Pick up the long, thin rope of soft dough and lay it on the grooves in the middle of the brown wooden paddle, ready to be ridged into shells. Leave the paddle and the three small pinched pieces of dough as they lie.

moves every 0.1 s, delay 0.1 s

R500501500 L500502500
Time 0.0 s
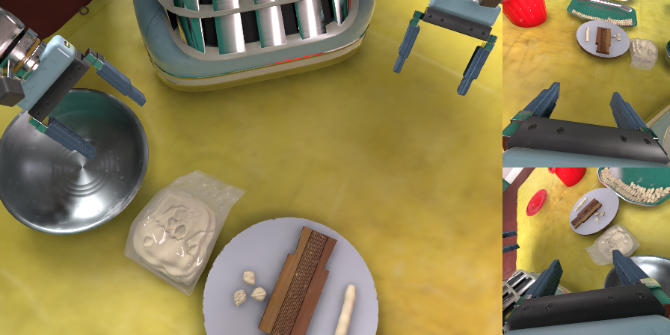C573 R451648313565567464430534437094e406530347 L568663339473566430408505540094e628566410

L497503490501500500500
L491504474502499500500
L485505457504499499500
L481506447505498499500
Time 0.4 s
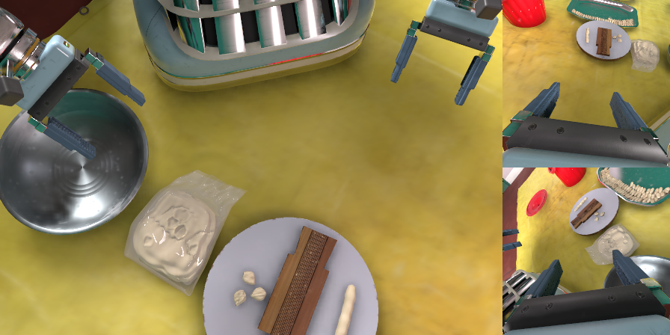C573 R450648313565567464430534437094e406530347 L566664333473567431408504540094e627566405

L480507441505498499500
L479508440505498499486
L479508439505498499500
L479508439506498499481
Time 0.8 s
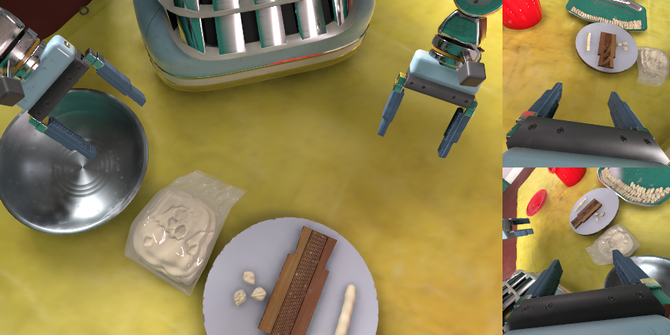C573 R451647313565567464430534437094e406530347 L558666311475572435407503538080e619565381

L479509440506498499500
L480511440505498498487e449494449
L480513441505498498500
L480514441505498498486
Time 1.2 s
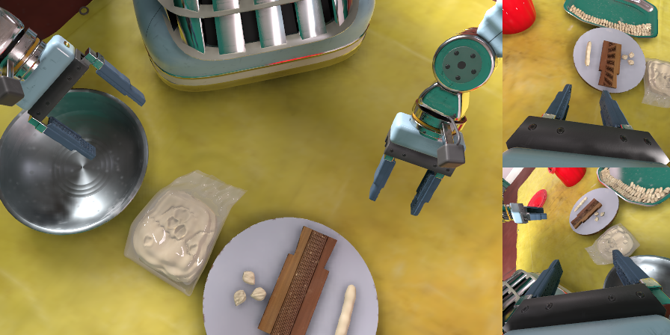C573 R451648313565567464430534437094e406530347 L550670285478577440407501535054e597564356

L480516442505498499500
L480519442505498499500
L481524444505498499500
L483528448505498498500
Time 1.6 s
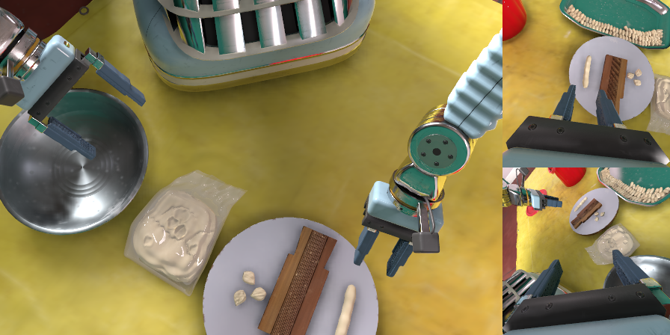C573 R451647313565567464430534437094e406530347 L543676266480581445406500534040e580566345

L486530457504498499500
L490528470502499499500
L496522484
L500514494
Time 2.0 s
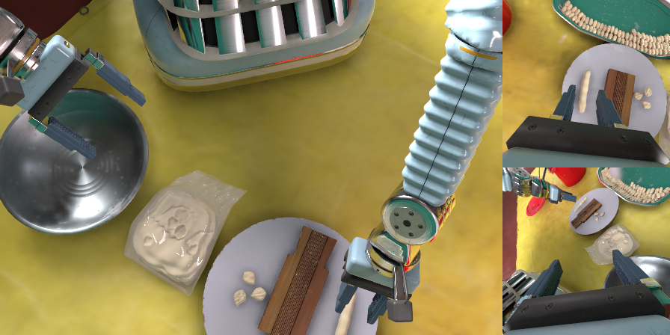C573 R451647313565567464430534437094e406530347 L537686251482583448405499532040e555577336

hold
hold
hold
L501502500
hold
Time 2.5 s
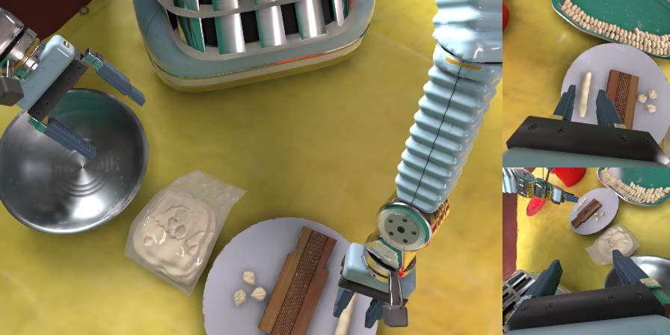C573 R450648313565567464430534437094e406530347 L537687250482583448405500532040e553581335

L500508499
L499518497
L498526495
L497527494
L498522494
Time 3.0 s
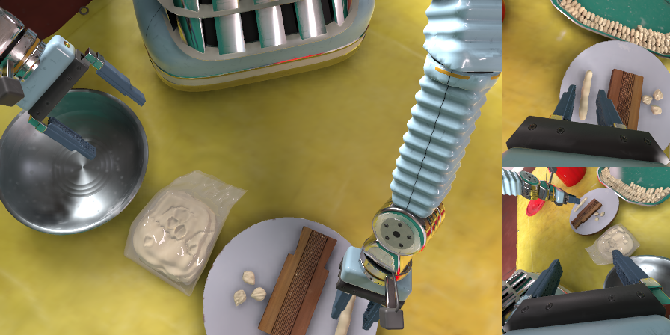C573 R451648313565567464430534437094e406530347 L537692249482584448405500532040e551587335

L499517495
L499511497
hold
hold
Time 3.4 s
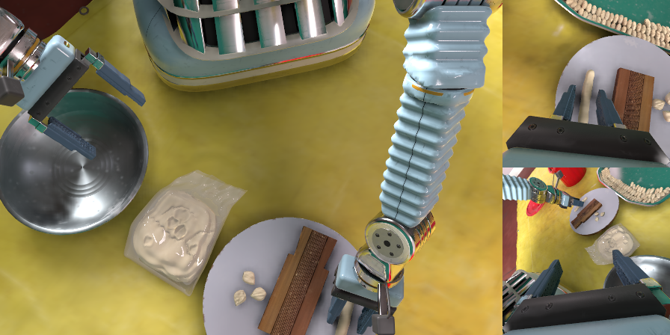C573 R451647313565567464430534437094e406530347 L536699247482584448405500532040e548595335

L500501500500500500474
hold
hold
hold
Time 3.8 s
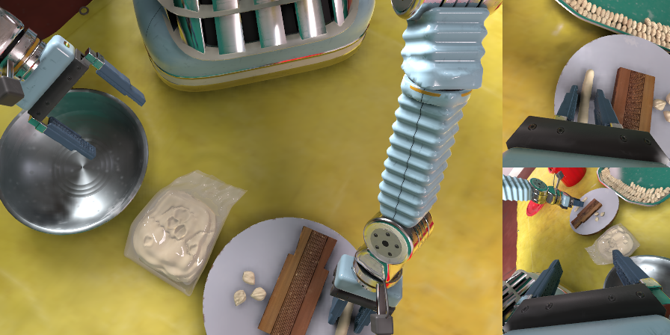C573 R451648313565567464430534437094e406530347 L536699247482584448405500532026e548595335

hold
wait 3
L501503499
L501504499
hold
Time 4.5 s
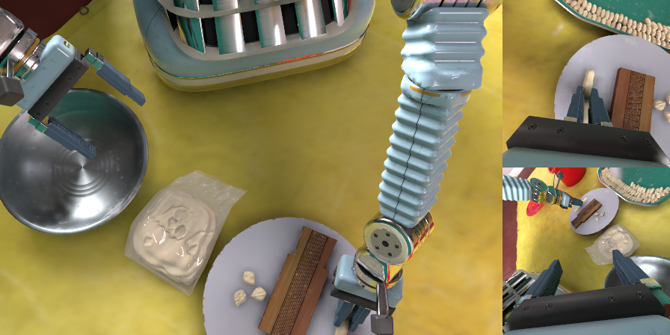C573 R451647313565567464430534437094e406530347 L536699247482584448405500532014e548595335

hold
L501501501
L500493501
L500483500
L497469500
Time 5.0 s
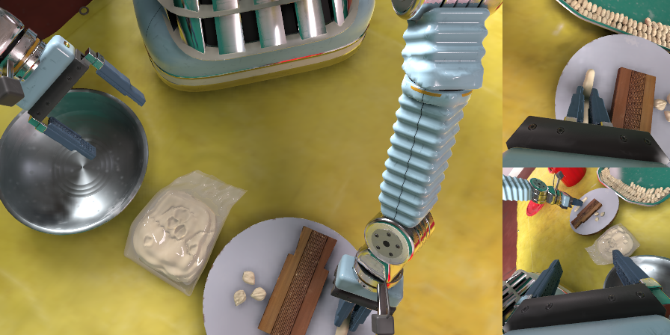C573 R451648313565567464430534437094e406530347 L536699247482584448405500532014e548595335

L493463502500501500500
L485465505500502500500
L481475507500503500500
L484487505
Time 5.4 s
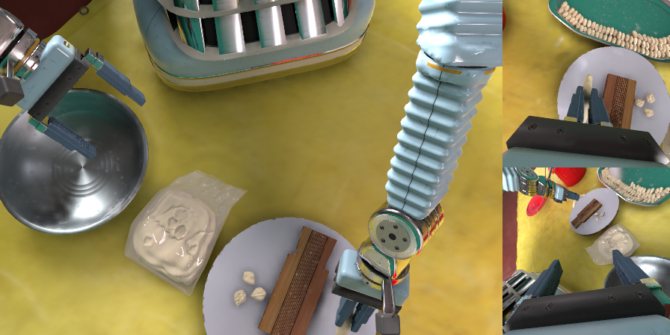C573 R451648313565567464430534437094e406530347 L534686248482583448406500533014e548581335

hold
hold
hold
hold
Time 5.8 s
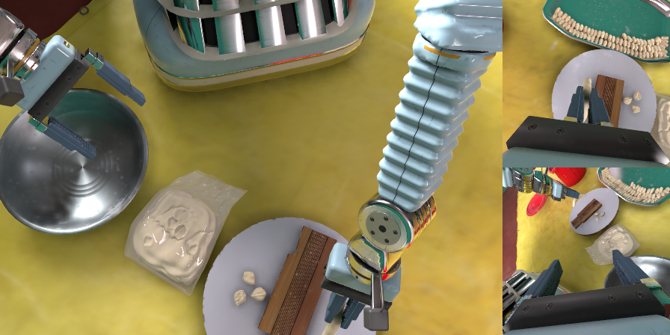C573 R451648313565567464430534437094e406530347 L530682249481583448406500534014e547577335

hold
L498502501
L487502505501502500500
L474503509500503500500
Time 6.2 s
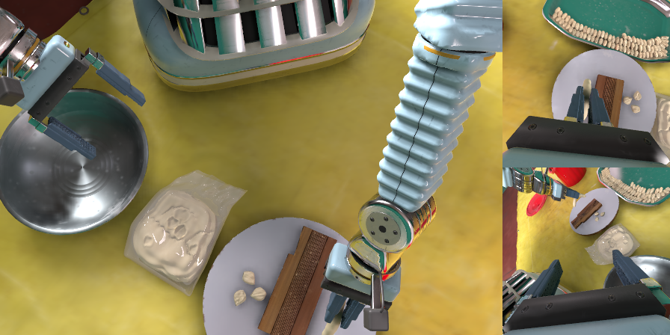C573 R451647313565567464430534437094e406530347 L530682249481583448406500535014e547577335

L466506512500505500500
L466512512500505500500
L475520509
L485526506
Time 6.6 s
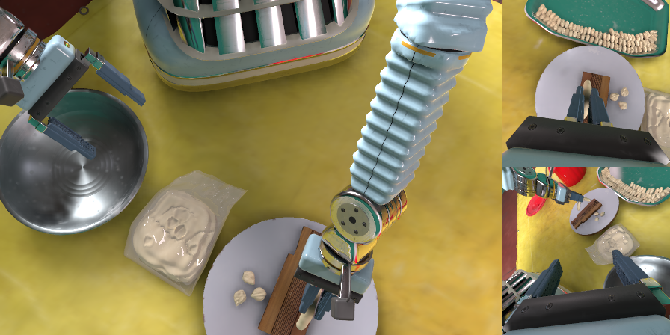C573 R451647313565567464430534437094e406530347 L519684253478583449408500539014e543576335

L494527502
L498524500
L500520500
L500516501
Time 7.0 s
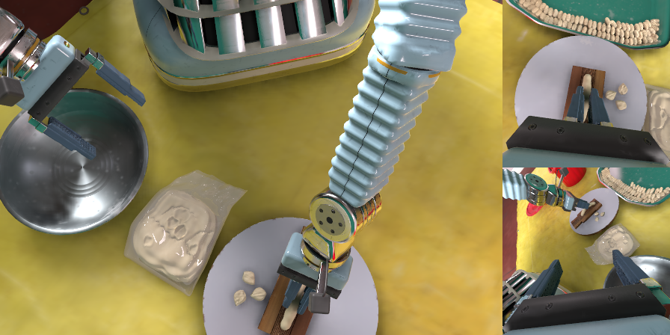C573 R451647313565567464430534437094e406530347 L515693254478584450409500540014e541584335

L500510500
hold
hold
hold
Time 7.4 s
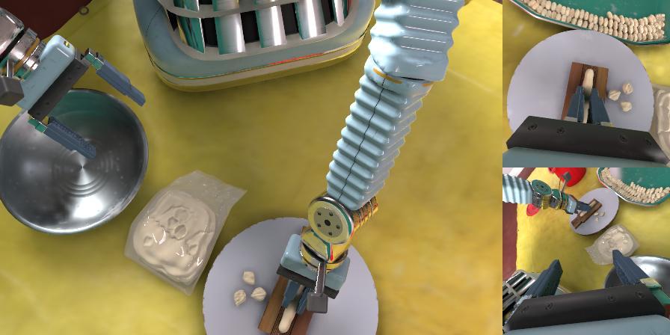C573 R451647313565567464430534437094e406530347 L515696254478584450409500540014e541588335

L500502500500500500524
hold
hold
hold
hold
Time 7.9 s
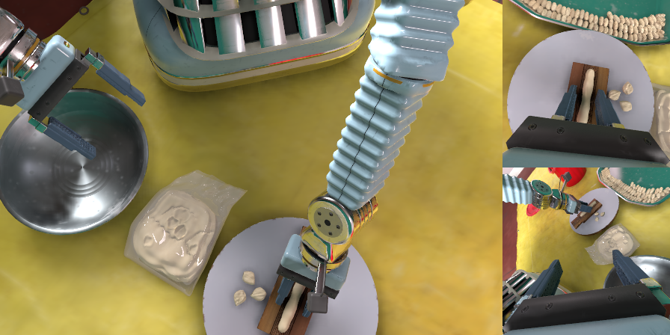C573 R451648313565567464430534437094e406530347 L515696254478584450409500540038e541588335

hold
L501494501
L502480503
L504464508
L507454515
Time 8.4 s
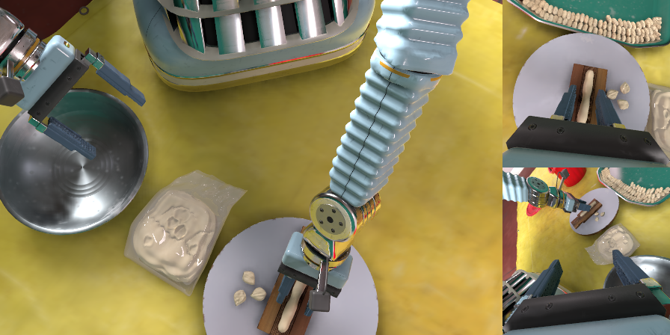C573 R451648313565567464430534437094e406530347 L515692255478583449409500540038e542585335

L509452519
L509458519
L507471515
L504486508
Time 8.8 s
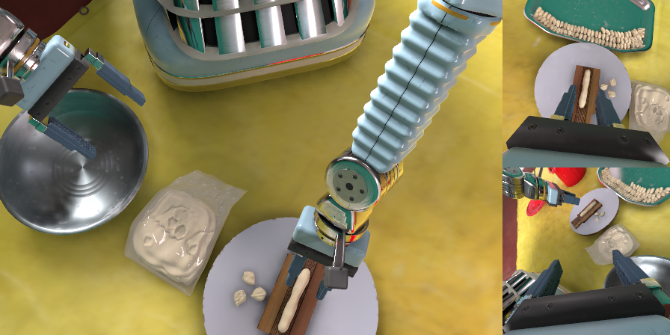C573 R451648313565567464430534437094e406530347 L518674262478583449409501540038e549565337

hold
hold
hold
hold
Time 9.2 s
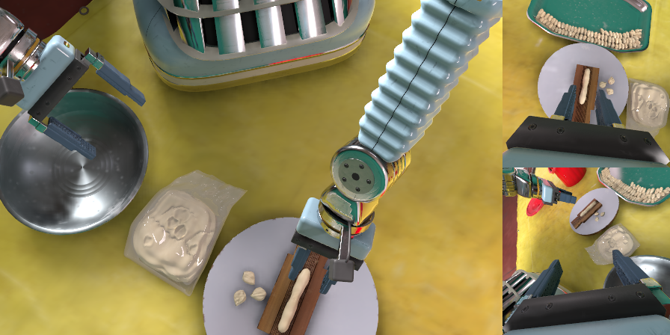C573 R451648313565567464430534437094e406530347 L519672263478583449409500540038e551561339

hold
hold
hold
hold
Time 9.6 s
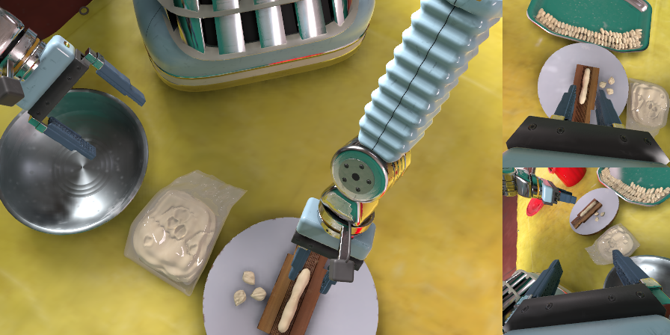C573 R451647313565567464430534437094e406530347 L519672263478584450409500540038e550561339

hold
hold
hold
hold
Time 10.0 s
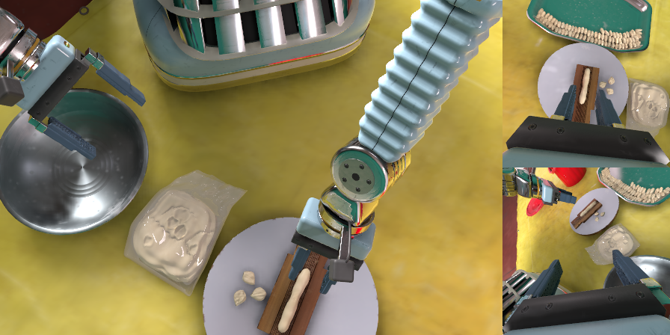C573 R451647313565567464430534437094e406530347 L519672263478584450409500540038e550561339

done
